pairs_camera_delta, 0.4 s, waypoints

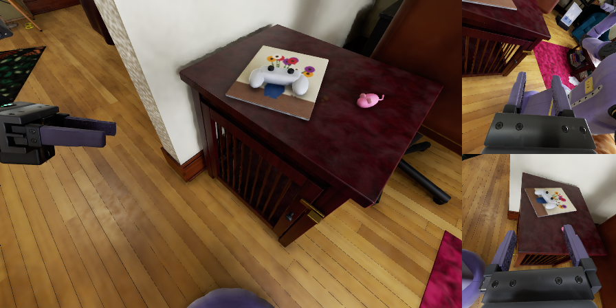R 282 -34 100, -55 -44 71, 66 -75 4, 68. L -161 -26 232, 94 8 32, 28 37 -89, 36. Camera 906, 0 -58 -81

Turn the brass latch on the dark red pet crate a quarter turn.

R: position x=+0 y=+0 z=+0 rotation rx=+0.1 ry=+0.0 rz=+0.0 | L: position x=+64 y=+50 z=+72 rotation rx=-12.7 ry=+21.6 rz=-13.8
